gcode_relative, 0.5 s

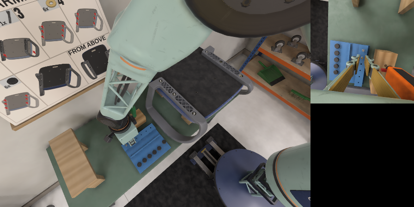R 516 -668 72, -1 0 -100, -1 -100 0, 21. Base. Camera 544 -409 841, -31 -39 -87, -78 63 -1

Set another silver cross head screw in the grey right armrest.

G91 G1 X-0.4 Y1.0 Z-10.8
